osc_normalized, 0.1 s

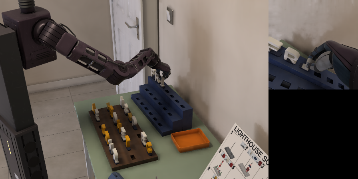R 642 -191 176, 10 18 -98, 93 -37 3, 9, tips 13 26 105, 21 48 106, 6 49 105, -8 36 47, -18 35 43. Base. Camera -541 -1447 1063, 54 69 -48, 77 -64 -4

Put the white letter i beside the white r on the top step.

[0.000, 0.000, 0.000, 0.000, 0.000, 0.000, 0.64, -0.001, -0.016, 0.001, 0.004, 0.016, 0.001, 0.002, 0.014, 0.001, 0.000, 0.000, 0.000, 0.000, 0.000, 0.000, 0.000, 0.000, 0.000]
